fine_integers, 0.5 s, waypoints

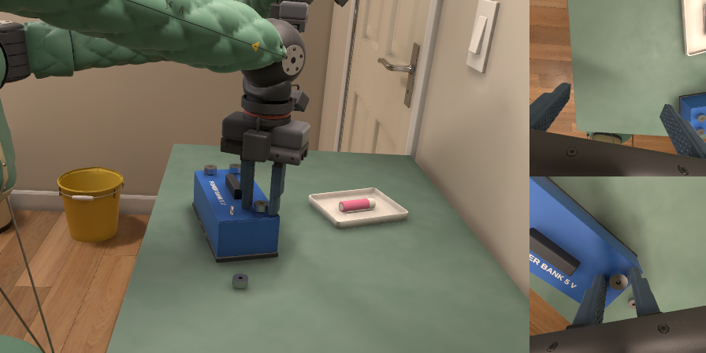R 746 -260 82, 0 0 -100, 98 -21 0, 29. L 751 95 208, 0 0 -100, 0 -100 0, 110. Camera 811 -984 416, -8 92 -38, 99 11 7
74570,-25962,8172,-24460,-19687,-29,2948,75111,9496,20775,-31390,-1,28,11000

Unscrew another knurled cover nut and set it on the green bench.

74601,-25955,8197,-31099,-4289,-51,2948,75107,9501,20782,-31386,-5,30,11000
